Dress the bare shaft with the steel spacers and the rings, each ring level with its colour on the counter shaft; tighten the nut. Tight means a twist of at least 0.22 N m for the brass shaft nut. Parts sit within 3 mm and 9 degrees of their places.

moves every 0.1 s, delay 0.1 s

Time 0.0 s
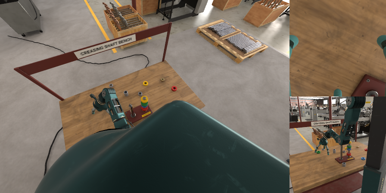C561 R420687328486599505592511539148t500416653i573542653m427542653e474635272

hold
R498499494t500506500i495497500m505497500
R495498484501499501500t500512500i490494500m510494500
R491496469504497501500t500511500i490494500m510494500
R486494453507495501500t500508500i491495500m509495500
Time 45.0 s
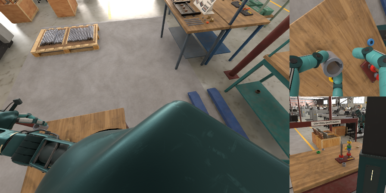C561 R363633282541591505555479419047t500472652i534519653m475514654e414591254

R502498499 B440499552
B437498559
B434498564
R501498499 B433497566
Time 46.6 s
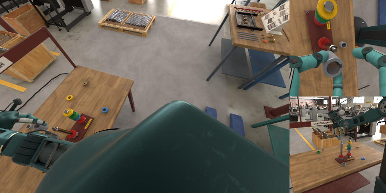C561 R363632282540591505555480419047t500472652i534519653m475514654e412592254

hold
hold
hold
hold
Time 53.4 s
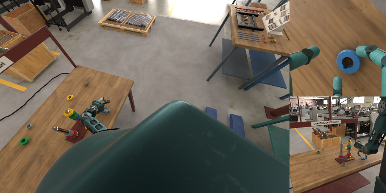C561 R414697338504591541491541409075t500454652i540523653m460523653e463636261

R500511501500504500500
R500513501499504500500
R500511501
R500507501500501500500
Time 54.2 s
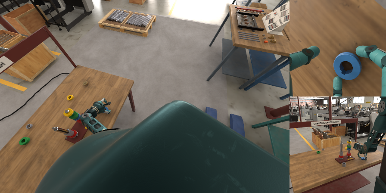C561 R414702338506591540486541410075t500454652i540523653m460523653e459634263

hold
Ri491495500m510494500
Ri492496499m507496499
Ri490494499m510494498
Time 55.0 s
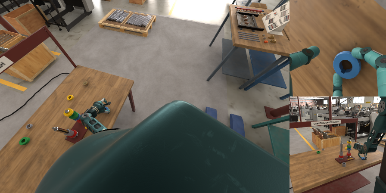C561 R415702338506591540486541410062t500454652i533519654m470518653e459634263

hold
hold
R500494500500501501500
R500489500499503503500
R500489499499511509500
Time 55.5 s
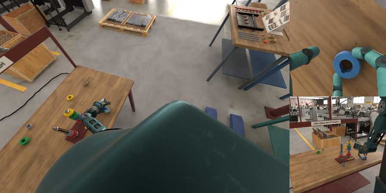C561 R415701338506591540485541410062t500454652i533519654m470517653e459634263

R500491498500520515500
R498493496501525518500
R497494496501525519500
R498495496501520515500
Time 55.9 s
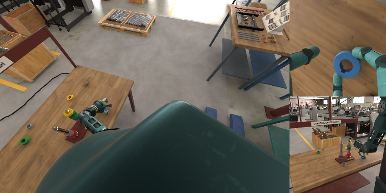C561 R414697337498592539456534417062t500454652i534519655m471517653e460634263

R500497497501513510500
R500498498500506505500
R500500499499502501500
hold
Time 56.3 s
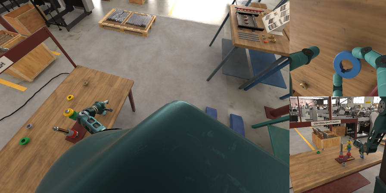C561 R413696336491591542434526429062t500454652i534519655m471517653e460634262

hold
R500499499500504503500
R499497498501510508500
R499496495500517513500
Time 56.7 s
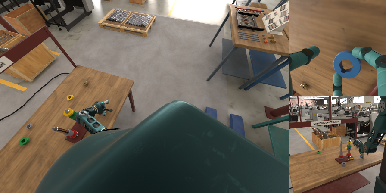C561 R413696335491591541432525431062t500454652i534519655m471517653e460634262

R498494492499523518500
R498493491498527522500
R497492490498528524500
R497492488496529525500
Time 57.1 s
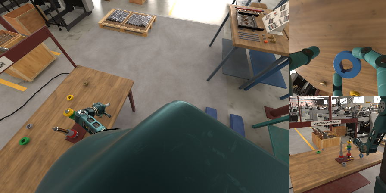C561 R412693333482588545410504457062t500454652i534519655m471517653e461635262

R497491487494529525500
R497490487493528526500
R497490486491527526500
R496489484489527526500
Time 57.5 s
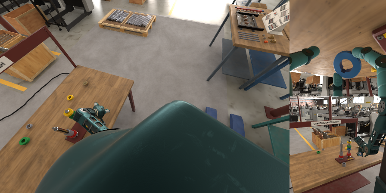C561 R411689327470582549406467499062t500454652i534519655m471517653e465636260

R496488483488526526500
R495486482487526525500
R495485482485525525500
R493484480482525525500
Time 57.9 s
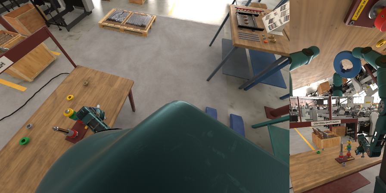C561 R408684320460577550433439541062t500454652i534519655m471517653e470639257

R492483479480524524500
R491480477479524522500
R490478476477523520500
R488475473474522518500
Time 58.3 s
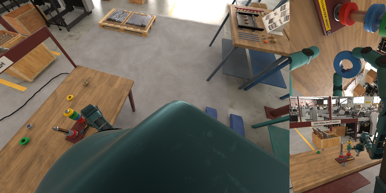C561 R405676310451575545477440576062t500454652i534519655m471517653e476640254

R486471472472522516500
R483468472471521512500
R479465472469520507500
R475462473468516502500
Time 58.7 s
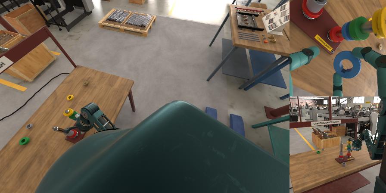C561 R399664298447579531517474595062t500454652i534519655m471517653e476640255

R472461474468513497500
R468460478468510491500
R464461482469506487500
R464466489473502486500
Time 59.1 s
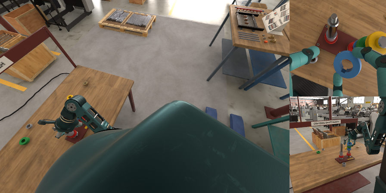C561 R388648286455589502537517591062t500454652i534519655m471517653e462635265

R467475495478500486500
R473484499484498489500
R478490502489498492500
R486495503493499495500
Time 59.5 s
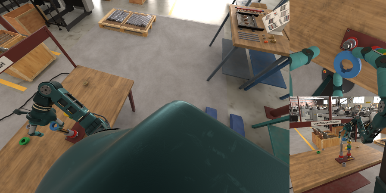C561 R374636282474592471544538582062t500454652i534519655m471517653e444620277

R492498502497499497500
R496500501499500499500
hold
hold
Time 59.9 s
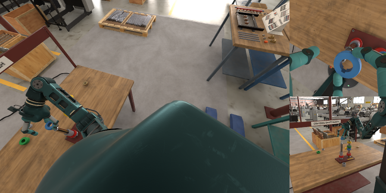C561 R370635282480591464545541580062t500454652i534519655m471517653e438614280

hold
R496503496501498500500
R492507493502496500500
R492512494502496500500
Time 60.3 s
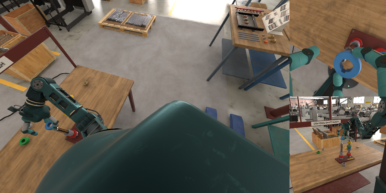C561 R369635282480591465544540580062t500454652i534519655m471517653e438614280

R495517496501497499500
R498519498
R500518500501500500500
R501515500
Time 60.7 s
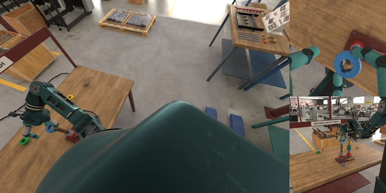C561 R367642280483592465541539583062t500454652i534519655m471517653e437613278

R500512500
R500510500
R500509500
R500508500
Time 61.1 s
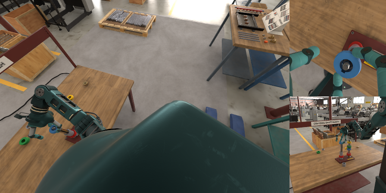C561 R367648280483592466541538583062t500454652i534519655m471517653e437615277

R500507500
R500504500
hold
R500500500
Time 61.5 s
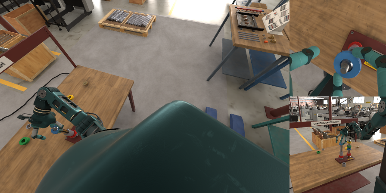C561 R367651280483592466541538583062t500454652i534519655m471517653e438615277

hold
hold
R499503499504500498500
R499507498509500496500
R498512497516500492500
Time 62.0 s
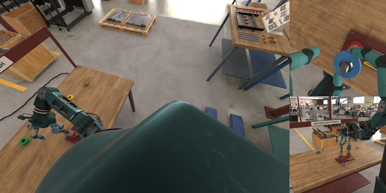C561 R367652280484594470542534584062t500454652i534519655m471517653e437616275

R498516496521500489500
R497518495526500487500
R497520495528500486500
R498520496528500486500
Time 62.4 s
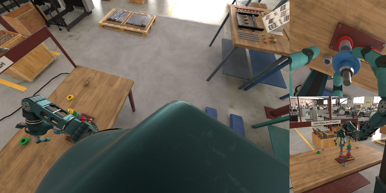C561 R367658279498600497544504589062t500454652i534519655m471517653e434616269

R498520497527500487500
R498519498524500489500
R499518499518500491500
R499521500510500495500
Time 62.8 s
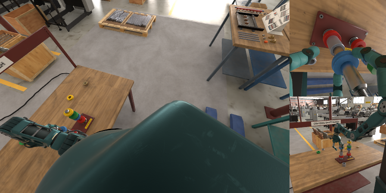C561 R366667279517592535541461582061t500454652i533519654m471517653e427614257

R499524501
R500520501
R500512501500499501500
hold
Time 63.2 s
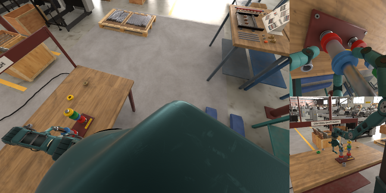C561 R366675279522588543539452578062t500454652i533519655m471517653e425612255

hold
hold
R499501499i492495498m509495497
R497498496i497498499m503498499
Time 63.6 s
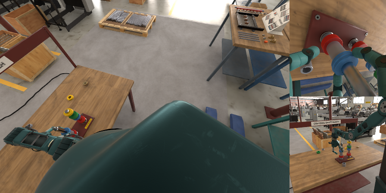C561 R366676279521588544539452578062t500454652i533519654m471517653e425612255

R494491489499501501500i501500500m499500500
R490482482498501503500t500498500i501501500
R489471480495502506500t500497500i502501500m499501500
R491462484491504510500t500496500i506503499m493504500
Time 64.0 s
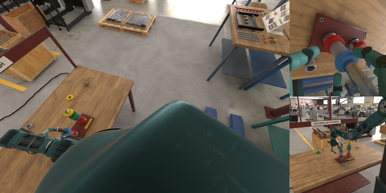C561 R363671273519589541541455579064t500453652i534520654m470517653e426613252

R495455495487506513500t500499500m492505499
R500450507483509516500t500501500i503502498
R506449521481513518500t500503500i500500499m497502500
R513453532482516520500t500504500
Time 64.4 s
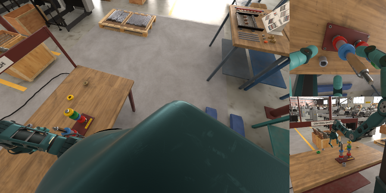C561 R361654271504597524554477581074t500451652i539523653m463522652e429615257

R519462542485519520500
R524472548490523519500t500502500
R526483552497525516500
R527492555503525512500
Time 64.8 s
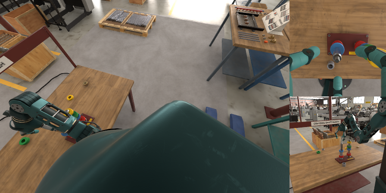C561 R367637287479598506576513564073t500455652i538522653m461522653e440621269

R526499557507522508500
R525502556508519506500
R524503552506515504500
R522503546503510503500
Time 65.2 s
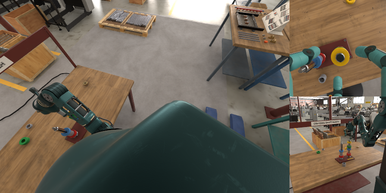C561 R378635311469593521590522538072t500455652i538522653m461522653e452627273

R516503534501506502500
R511502522500504501500
R505501511
hold
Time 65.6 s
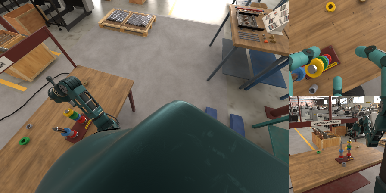C561 R385636326468591526593524528072t500455652i538522653m461522653e456627277

hold
hold
B499500501
B494500510
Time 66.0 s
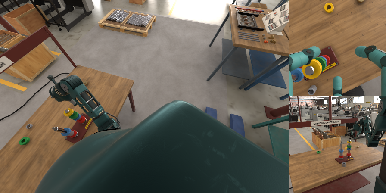C561 R385636328468591527593524528072t500455652i538522653m461522653e456627278

B485500526
R501499497 B475499544
R502497495501500501500 B468498558
R502497495 B464498565
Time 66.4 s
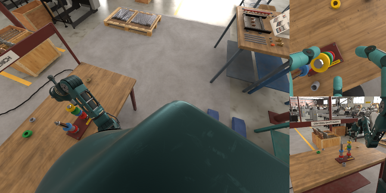C561 R386637327469591526593524527072t500455652i538522653m461522653e457627276

B463498564
R500500501 B466498558
B474499546
R499501503 B484499529
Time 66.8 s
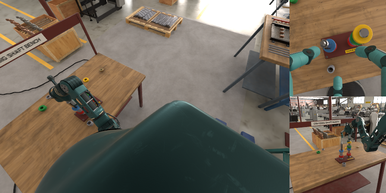C561 R385636327468591527593525528072t500455652i538522653m461522653e456627277

R499502503 B495499512
R499502504 B506500504
B517500507
B528500515
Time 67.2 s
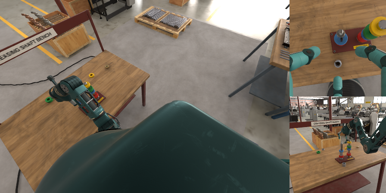C561 R385636328468591527593525528072t500455652i538522653m461522653e456627278

B538500522
R496502501 B546501529
B553501535
B559502538
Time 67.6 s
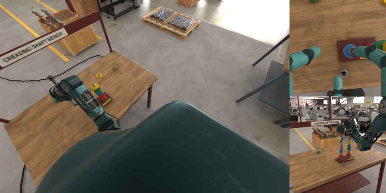C561 R385636327467591527593525528072t500455652i538522653m461522653e456627278

R499501500 B564502541
B567502542
B569502543
R499500499 B569502544
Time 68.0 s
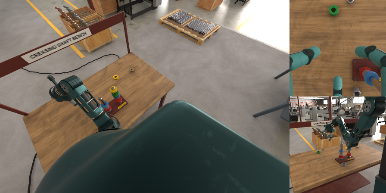C561 R385636327468591527593525528072t500455652i538522653m461522653e456627277

R499500499 B566502542
B562502540
B556502537
B550502532
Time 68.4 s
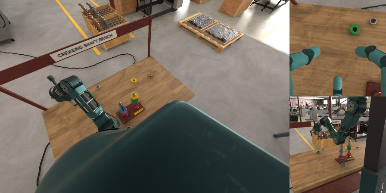C561 R386637327468591527593525528072t500455652i538522653m461522653e457627276

B542501525
B533501519
B522501514
R503498499 B512500508
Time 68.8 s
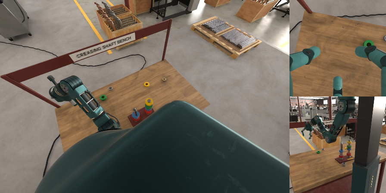C561 R386637327468591527593524528072t500455652i538522653m461522653e458627277

hold
hold
hold
hold
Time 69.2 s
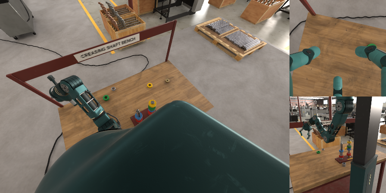C561 R385636327468591527593525528072t500455652i538522653m461522653e457627277

hold
R499501501
hold
hold
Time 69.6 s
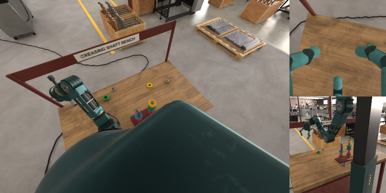C561 R386636327468591527593525528072t500455652i538522653m461522653e457627277

hold
R500503500
R499508500e500508500
R499513500e499514501
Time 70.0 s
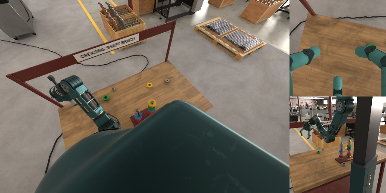C561 R385637327468591527593525528072t500455652i538522653m461522653e457627277

R500517500e499519501
R500521500e501521500
R501526500e502523498
R500526500e502522498
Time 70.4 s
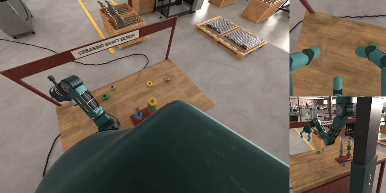C561 R385637327468591527593525528072t500455652i538522653m461522653e457627277

R500522500e501521499
R500520500e500521500
R500520500e500521500
R500519500e500520500
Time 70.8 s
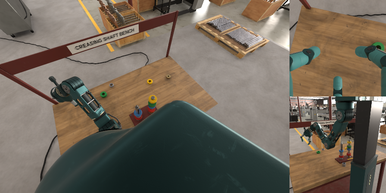C561 R386638327468591527593525528072t500455652i538522653m461522653e457628277

R500520500e500520500
R500520500e500520500
R500519500e500520501
R500519500e500520501
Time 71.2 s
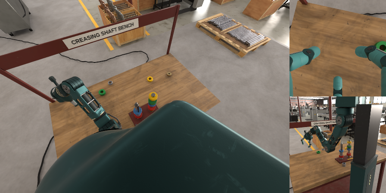C561 R386638327468591527593525528072t500455652i538522653m461522653e457628277

R500521500e500521500
R500521500e500521500
R500520500e500521500
R500520500e500521500
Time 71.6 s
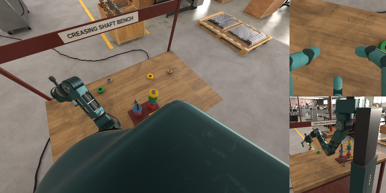C561 R386638327468591527593525528072t500455652i538522653m461522653e457628277

R500521500e500521500
R500521500e500521500
R500521500e500521500
R500519500e500520501
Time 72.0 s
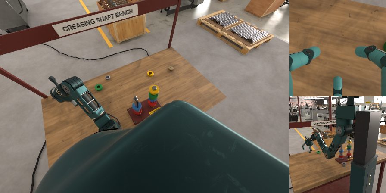C561 R386638327468591527593525528072t500455652i538522653m461522653e457628277

R500516500e499519502
R500511500e498515502
R500506500e499508501
hold
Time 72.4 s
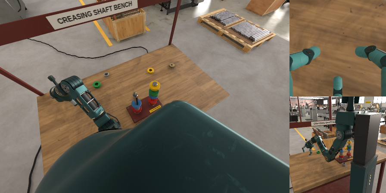C561 R386636327468591527593525528072t500455652i538522653m461522653e457627277

hold
hold
hold
R503500508499501500500
R507499518499502499500
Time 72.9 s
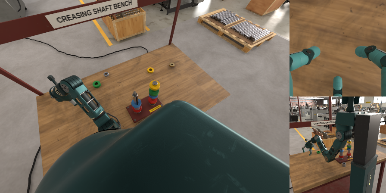C561 R385636327468591527593525528072t500455652i538522653m461522653e457627277

R512499531498505499500
R516499542496509499500
R520498550493515498500
R523498554490520497500
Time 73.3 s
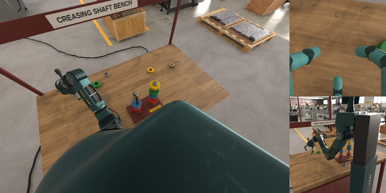C561 R390636340471592526595524519072t500455652i538522653m461522653e457624284

R526500554487524496500
R529503553485526495500
R533507551486525494500
R537510547488523494500
